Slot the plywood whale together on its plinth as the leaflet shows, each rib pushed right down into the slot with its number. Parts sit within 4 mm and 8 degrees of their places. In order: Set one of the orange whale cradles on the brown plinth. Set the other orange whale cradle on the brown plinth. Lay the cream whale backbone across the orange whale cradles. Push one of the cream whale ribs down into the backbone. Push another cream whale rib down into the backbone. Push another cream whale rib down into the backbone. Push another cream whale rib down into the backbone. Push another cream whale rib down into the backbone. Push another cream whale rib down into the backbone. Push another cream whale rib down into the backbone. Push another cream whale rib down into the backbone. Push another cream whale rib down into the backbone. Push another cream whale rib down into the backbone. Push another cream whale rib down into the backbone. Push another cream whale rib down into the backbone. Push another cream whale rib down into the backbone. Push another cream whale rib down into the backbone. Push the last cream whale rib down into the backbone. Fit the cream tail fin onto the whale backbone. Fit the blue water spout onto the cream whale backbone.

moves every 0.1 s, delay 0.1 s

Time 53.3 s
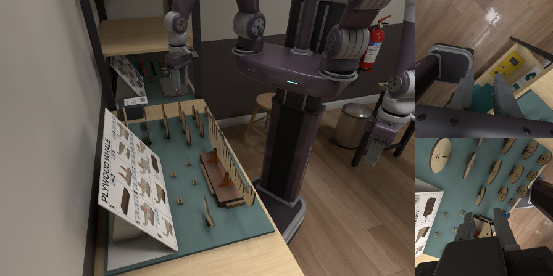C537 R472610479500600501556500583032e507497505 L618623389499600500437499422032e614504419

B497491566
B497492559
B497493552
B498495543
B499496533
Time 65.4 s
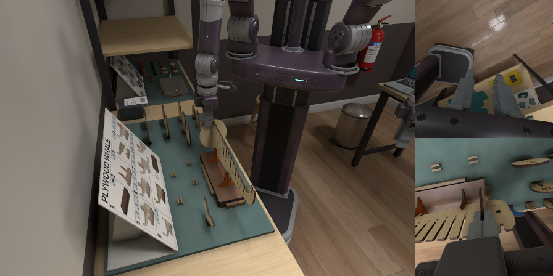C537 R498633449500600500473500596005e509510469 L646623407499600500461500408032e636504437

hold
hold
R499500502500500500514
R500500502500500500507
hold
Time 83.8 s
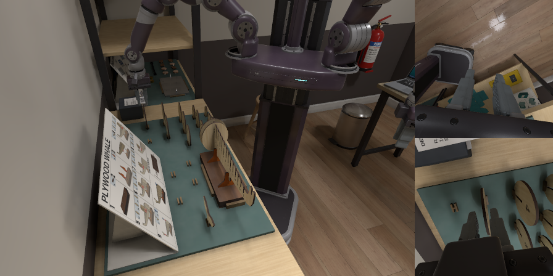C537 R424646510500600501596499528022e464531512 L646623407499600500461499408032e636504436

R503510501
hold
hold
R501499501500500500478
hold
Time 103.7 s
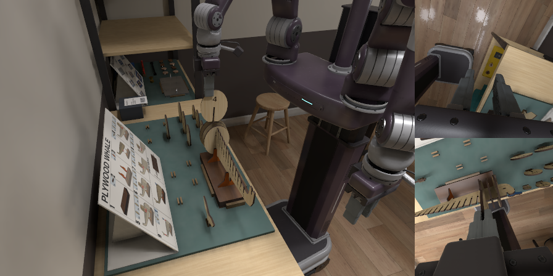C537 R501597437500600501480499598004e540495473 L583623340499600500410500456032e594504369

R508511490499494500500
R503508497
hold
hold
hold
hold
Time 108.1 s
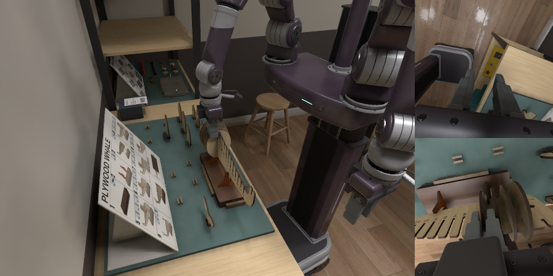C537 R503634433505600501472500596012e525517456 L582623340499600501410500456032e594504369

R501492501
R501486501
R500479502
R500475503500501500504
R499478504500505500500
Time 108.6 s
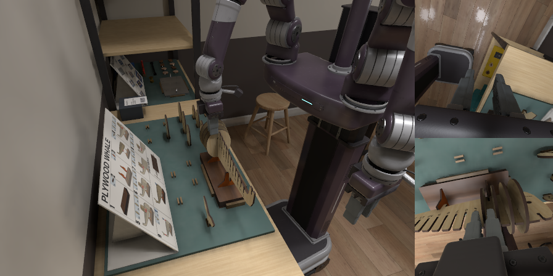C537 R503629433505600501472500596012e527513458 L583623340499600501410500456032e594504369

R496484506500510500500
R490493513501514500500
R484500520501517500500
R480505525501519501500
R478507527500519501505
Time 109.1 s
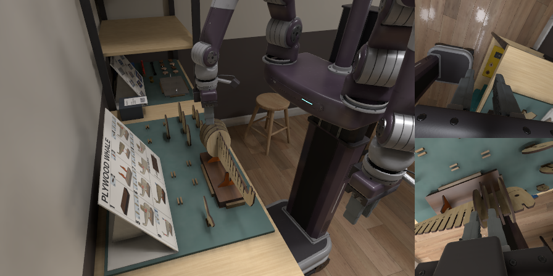C537 R499622438505600501492500600016e527509463 L583623340499600501410500456032e594504369

R478507526500518501500
R478506526501518501500
R478506526501519501500
R478506526501519501500
R477506526500518501500
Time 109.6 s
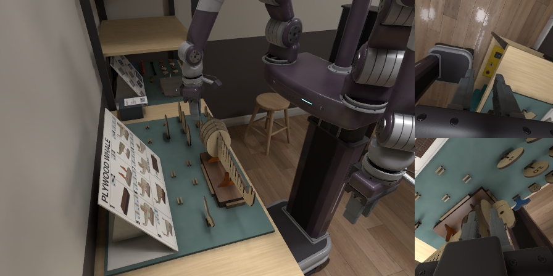C537 R487626451504600500527499596021e519512470 L583623340499600501410499456032e594504369

R477507527500518501503
R478507527501518502500
R479507527501519502500
R479506527501519501500
R479506527501519501503
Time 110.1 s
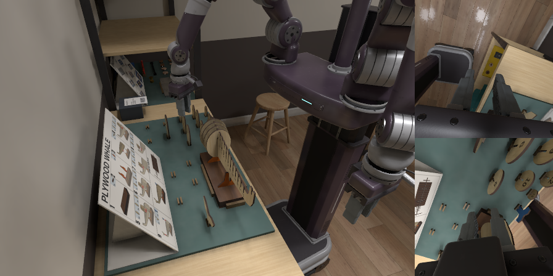C537 R475630465503600499558499582024e512516478 L582623340499600501410499456032e594504369

R478506526501518501500
R478506524501518501500
R479506524501518501500
R480506525500518502504
R479506526500519502500
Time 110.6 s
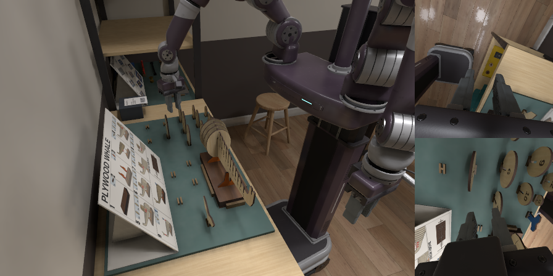C537 R463634478502600499582499557027e505522486 L582623340499600500410499456032e594504369

R479506525501518501500
R482506521501516501500
R487508516501513501500
R493511510500507501500
R497513506500502501504
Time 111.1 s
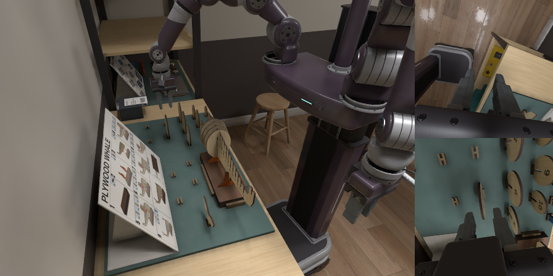C537 R453638490501600500596499530031e499529493 L582623340499600500410499456032e594504369

R499509503
R500503501500500501497
hold
hold
hold
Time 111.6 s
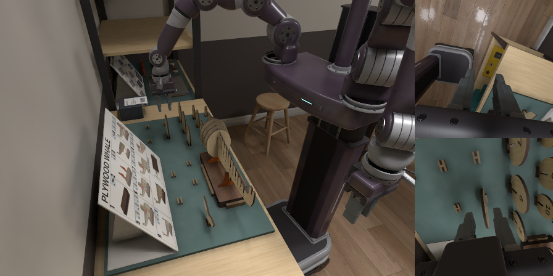C537 R452642491500600499596500527032e498532494 L582623340499600500410500456032e594504369

hold
hold
hold
R501499500
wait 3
R501510500501500500494
R500521500501500499490
R500524500
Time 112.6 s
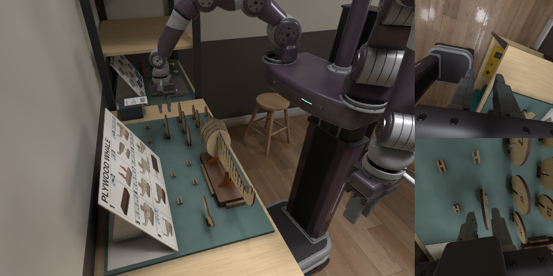C537 R452645491500600500596500528022e497533493 L583623340499600500410499456032e594504369

R500519501
R501511501
hold
hold
R501498501500500501478
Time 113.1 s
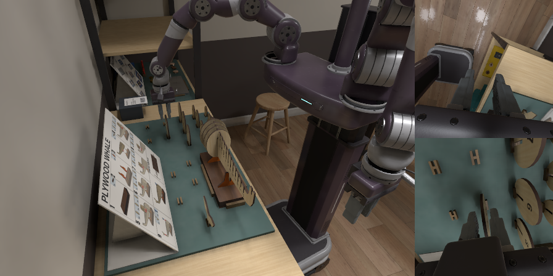C537 R452652491501600500596499528022e495540493 L582623340499600500410500456032e594504369

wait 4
R501499500
hold
hold
hold
R501494501
R501488501
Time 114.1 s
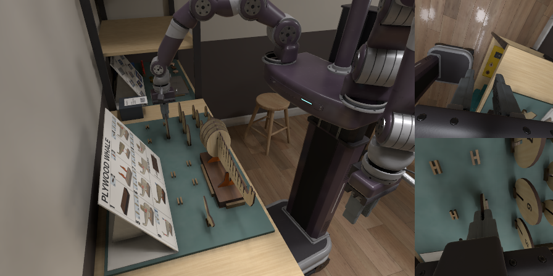C537 R452651491500600500596500527004e495540493 L582623340499600500410500456032e594504369

R501481500
R500475500
R500475500
R501479500
R501488500
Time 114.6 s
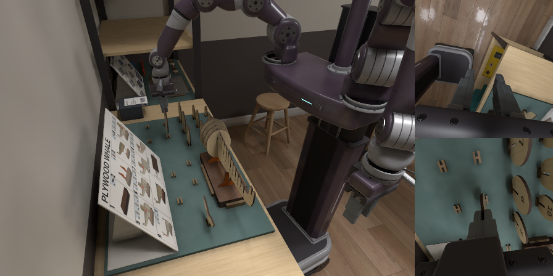C537 R451642491500600500596500528004e498532493 L582623340499600500410500456032e594504369

hold
hold
hold
R504495496500497500500
R508490491500493500500
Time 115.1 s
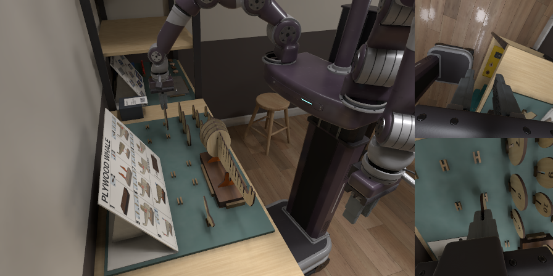C537 R451639491500600500596500528004e498530493 L582623340499600500410500456032e594504369

R514484485500488500500
R519479479500484500500
R521476476500482499500
R521476476499482499500
R522476476499482499500
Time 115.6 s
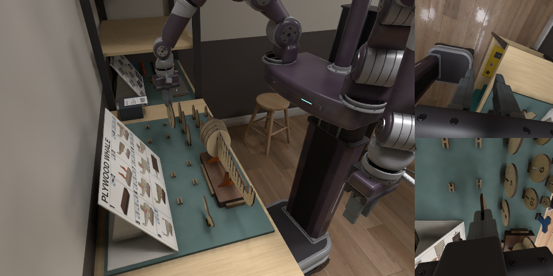C537 R459630482500600501587500549004e505521488 L583623340499600500410500456032e594504369

R522475476500481499500
R522475476500481499500
R521475476499481499500
R521475476499481499500
R521476476500481500500
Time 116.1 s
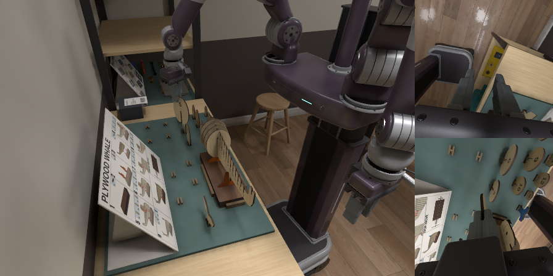C537 R470618469500600500566500576004e515510482 L582623340499600500410500456032e594504369

R522476476500481500500
R523476477499481499500
R522476477499481499500
R522478476500481499500
R522482474500481499500
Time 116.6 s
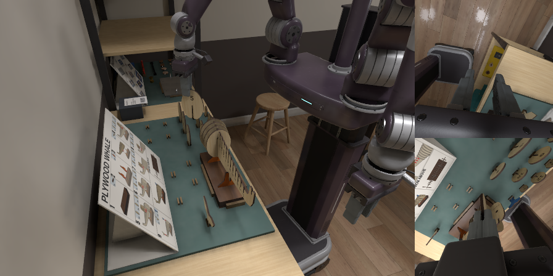C537 R481605456500600500535500594004e527501478 L583623340499600500410500456032e594504369

R522485473499481499500
R523489471499481499500
R525493470499481499500
R526497470499481500500
R526500470499482500500
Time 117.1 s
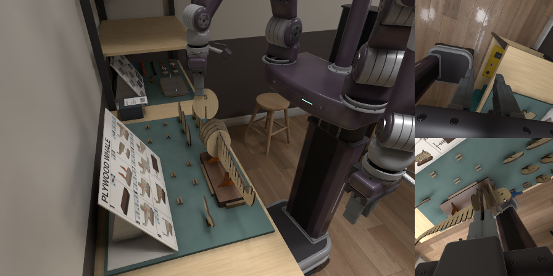C537 R493599441500600500501500600004e536497473 L583623340499600500410500456032e594504369

R524501474499483499500
R520502479500485499500
R514506486499490500500
R508510493499496500500
R504508499
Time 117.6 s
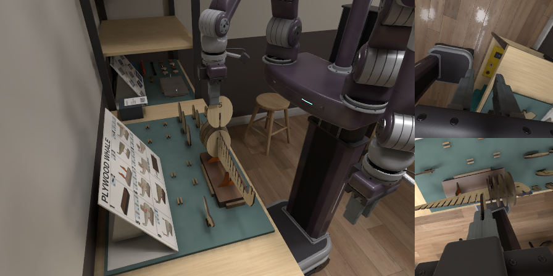C537 R504600428500600500473500596004e540498467 L583623340499600501410500456032e594504369

hold
hold
R501499502500499500500
R500499501
R500499501500500500500
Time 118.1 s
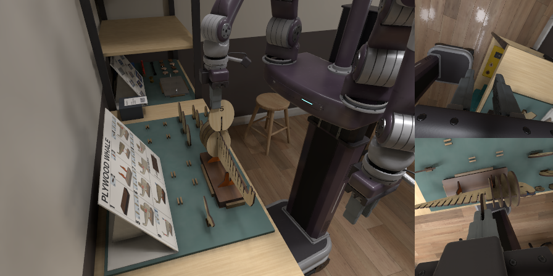C537 R505602427500600500472500596004e540499466 L583623340499600501410500456032e594504369

R500500501500500500509
R501506502
R501513503
R501515503499500500509
R501516502
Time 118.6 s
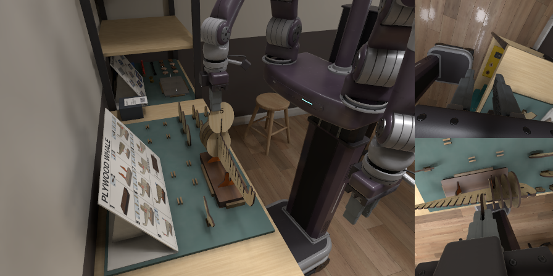C537 R505605427500600500472500596004e538500465 L583623340499600501410500456032e594504369

R501520501
R500524501
R501526501
R501527501
R501527502
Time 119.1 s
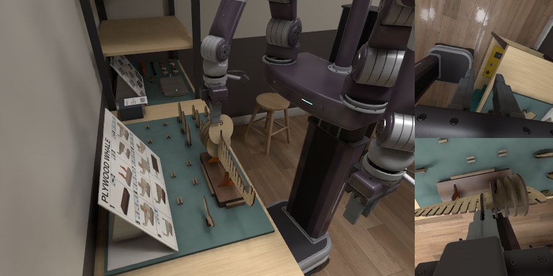C537 R505617427501600500472500596005e534506460 L583623340499600501410500456032e594504369

R501527502
R500527502
R499525502
R500518501
R501512501
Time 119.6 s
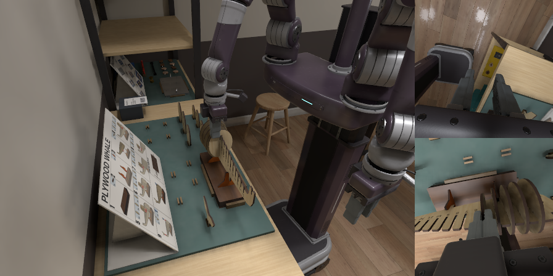C537 R505632427501600500472501596005e529515455 L583623340499600501410499456032e594504369

R501506501
hold
hold
hold
R500500502501500500514
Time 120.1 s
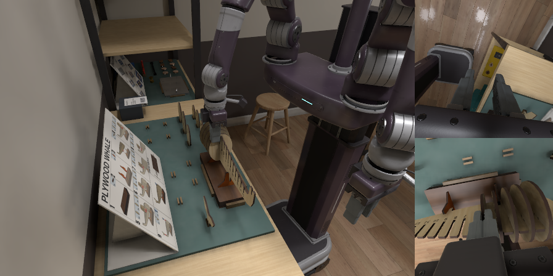C537 R505635427500600499472501596005e528517453 L583623340499600501410499456032e594504369

R500500502501500500507
R501500501500500500500
hold
R501498502
R500492502
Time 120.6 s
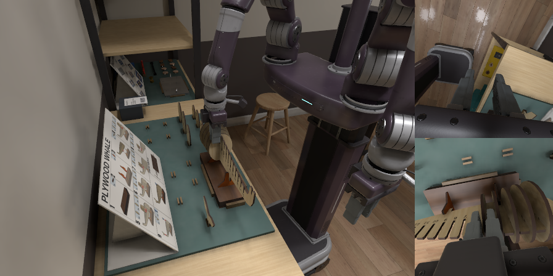C537 R505635427500600500472500596012e528518453 L583623340499600501410500456032e594504369

R500485501
R501479501
R502477502500501500504
R500477504500506500500
R497480507500511500500
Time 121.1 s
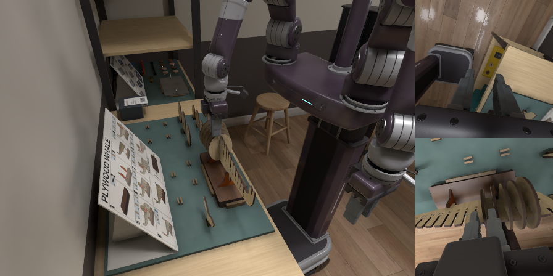C537 R505626428500600500473500596016e531512456 L583623340499600501410500456032e594504369

R492488518500515500500
R488496528500518499500
R485500533500520500500
R484502535500520500503
R484502535500519500500
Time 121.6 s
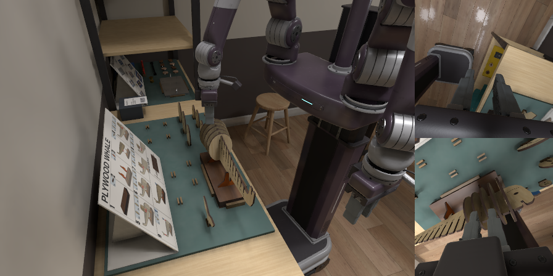C537 R499623439500600499505501600016e530508464 L582623340499600501410500456032e594504369

R486503533501518500500
R489504528501516501500e488499511 Le500500501
R490505524501513501500
R489505525501513500500
R487506527500515500504
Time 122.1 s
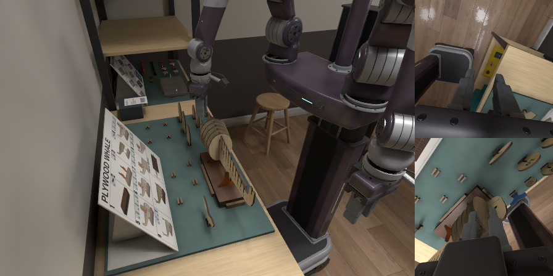C537 R492625454500600499533500594019e524507471 L583623340499600501410500456032e594504370

R486508531500518500500
R485509533501519501500
R484509534501519501500
R484509535500520501504
R484509535500520500500
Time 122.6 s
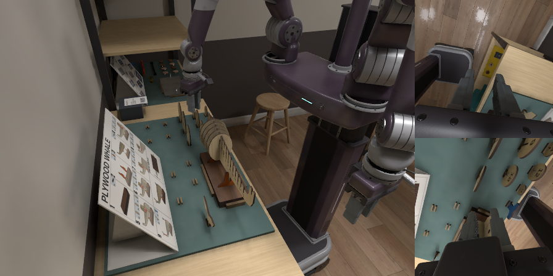C537 R484629471500600499563500578027e517510480 L583623340499600501410500456032e594504370

R483510535501520500500
R484510535501519501500
R484510535501519501504
R485510535501520501500
R485509534501519501500
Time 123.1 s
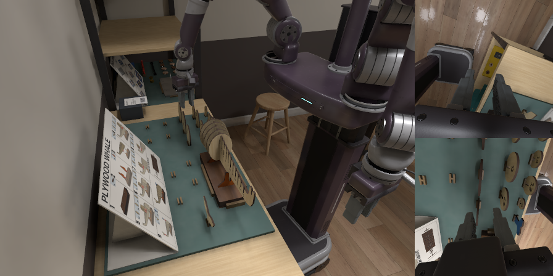C537 R475635489501600499587500550031e509516491 L582623340499600501410499456032e594504370

R487509529500517501500
R490510522500514501500
R494513514501509500500
R498515507501504500504
R500510503
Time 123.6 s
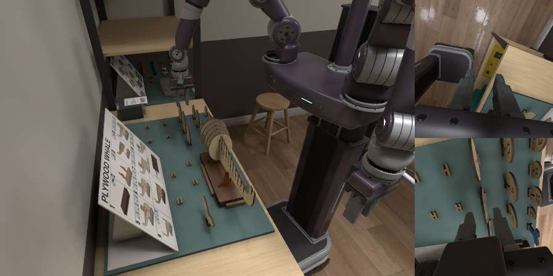C537 R470642501501600500596500527032e504523499 L582623340499600500410499456032e594504370

R500503501500500501497
hold
hold
hold
hold
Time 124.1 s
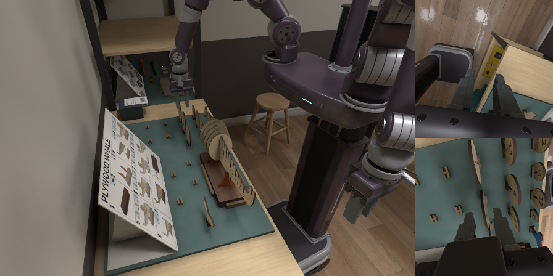C537 R470643501500600500596500527032e503525500 L583623340499600500410500456032e594504370

R501509500500499500494
R500519501500499500490
R500521501
R500518501
R500510501
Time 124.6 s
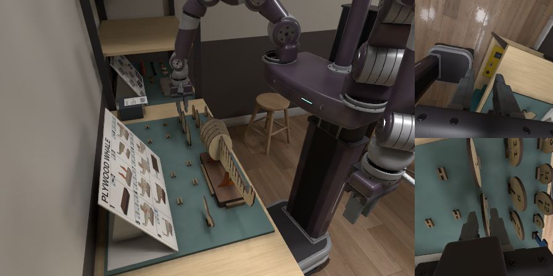C537 R470651501500600500596500528022e500530500 L582623340499600500410500456032e594504370

hold
hold
R501499500500500500478
hold
hold
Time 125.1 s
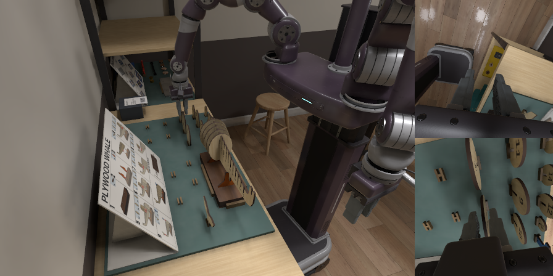C537 R469653501500600500596500528005e500532500 L583623340499600500410499456032e594504370

hold
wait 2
R501494500
R500488500
R500481500
R500476500
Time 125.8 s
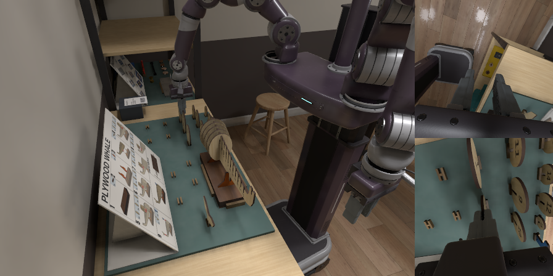C537 R469650501500600500596500528004e500531500 L582623340499600500410500456032e594504370

R501475501
R501478501
R500487500
hold
hold
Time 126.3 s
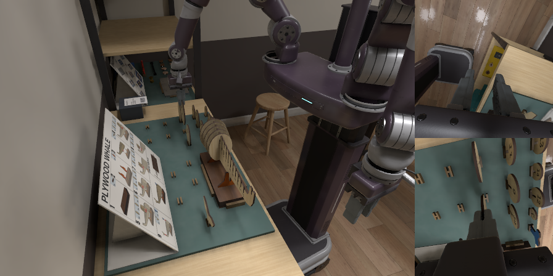C537 R469640501500600500596500528004e504522500 L583623340499600500410500456032e594504370

hold
R503493497500497500500
R505486493500493500500
R508478486500488500500
R510472480500484500500
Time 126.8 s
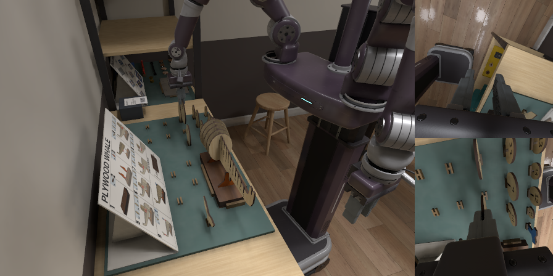C537 R470637500500600500595500533004e506520499 L582623340499600500410500456032e594504370

R512470477500482500500
R512471476500482500500
R513473473500482499500
R515475470499481499500
R517477468499481499500
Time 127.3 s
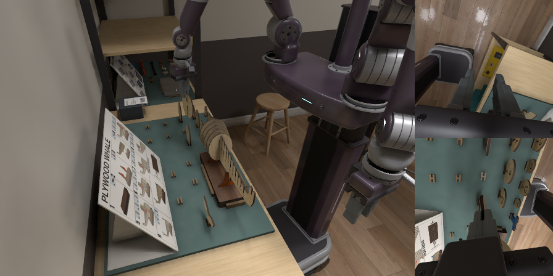C537 R475622487499600501580500560004e515508491 L583623340499600500410500456032e594504370

R518478467500481499500
R517478467500481499500
R517477466499481499500
R517478467499481499500
R518479468499481499500
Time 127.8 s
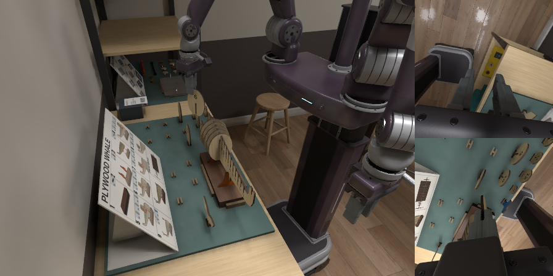C537 R484611469500600501554500584004e526500483 L583623340499600500410500456032e594504370

R517480467499481499500
R516481465499481500500
R517485465500481500500
R518489465500481499500
R519494464499480499500
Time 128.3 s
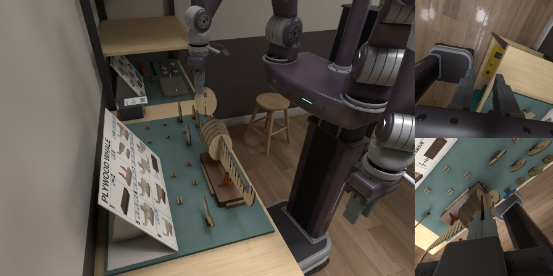C537 R492601451499600501522499597004e536496477 L582623340499600500410500456032e594504370

R518498463499481499500
R518501462499481500500
R518504462499481500500
R517505466499483500500
R514505471499485499500
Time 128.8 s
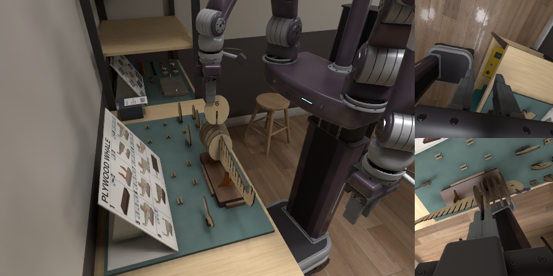C537 R502600431499600501487499599004e539497468 L582623340499600500410500456032e594504370

R509508482499490499500
R505511492
R502508499
R501502501
hold
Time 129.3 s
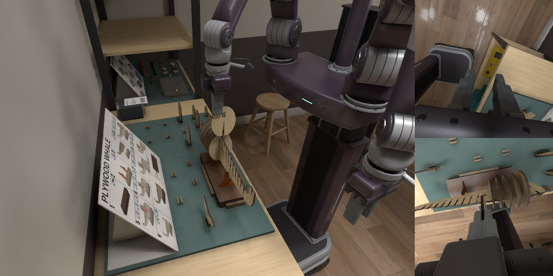C537 R506605422500600500473500596004e539501461 L583623340499600501410500456032e594504370

hold
hold
hold
R500499502
R500499503
hold
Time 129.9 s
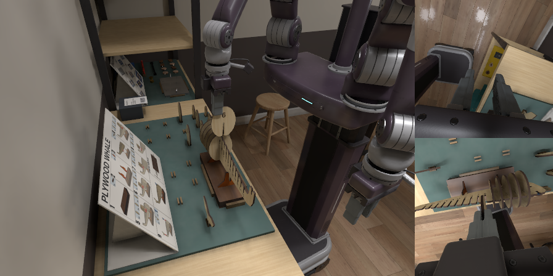C537 R506605422500600500473500596004e539501461 L583623340499600501410500456032e594504370

hold
hold
R501506502500499500509
R501512502
R501514502
R501514502500500501509
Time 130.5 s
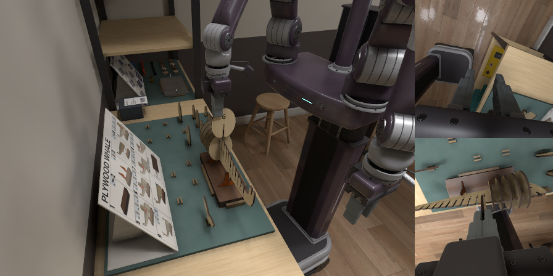C537 R506607422500600500472500596004e538502461 L583623340499600501410500456032e594504370

R501518502
R501523502
R501526502
R500525501
R500525502
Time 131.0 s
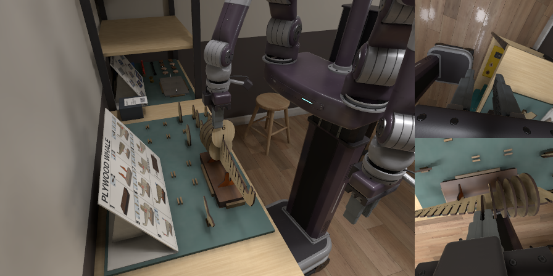C537 R506619422500600501472499596005e535507456 L583623340499600501410499456032e594504370

R501525502
R501525502
R501523501
R501518501
R501512501
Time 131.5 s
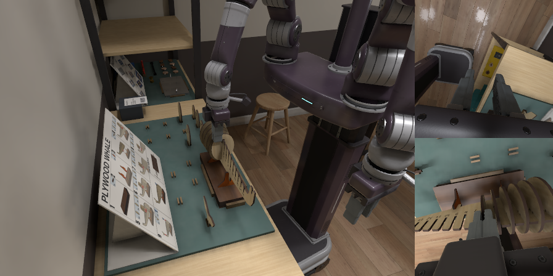C537 R506632422500600501472499596005e530516451 L583623340499600501410499456032e594504370

R500505501
hold
hold
R501500501500500500514
R501500501500500500507
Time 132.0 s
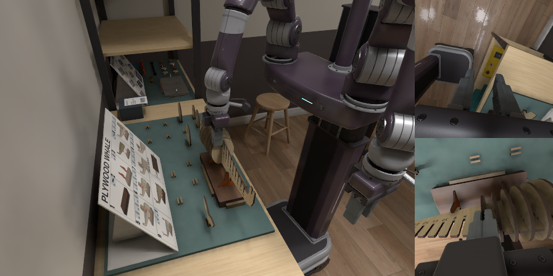C537 R506635422500600500472499596005e529518450 L583623340499600501410499456032e594504370

hold
hold
R500495502
R500489502
R500482502
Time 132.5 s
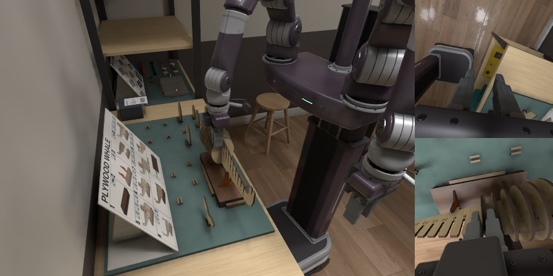C537 R506635422500600501472499596012e530518450 L583623340499600501410500456032e594504370

R500476502
R500475504500503500504
R498478507500508500500
R493484517500512500500
R488492530500515499500
